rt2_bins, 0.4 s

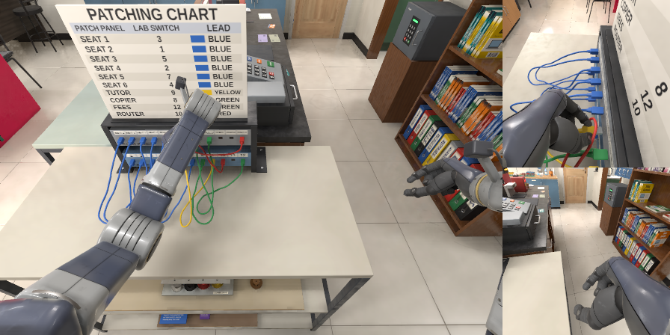R 458 -367 1061, 28 45 -85, 85 -53 0, 15, tips 15 26 124, 15 68 126, 6 43 74, -10 40 66, -21 39 60. L 677 204 996, 59 -7 -80, 29 -91 29, 1, tips 9 -36 125, 16 -58 127, 7 -46 63, -10 -44 56, -22 -42 51. Base. Head 0 47. Camera 113 -1 1493, 68 0 -73, 0 -100 0

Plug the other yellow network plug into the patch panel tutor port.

0 128 128 128 128 128 128 214 128 128 128 128 128 128 128 128 128 128 128 128 128 128 128 130 128 128 127 128 128 255 128 128 128 128 128 128 128 128 128 128 128 128 128 128 128 128 128 128 128 128
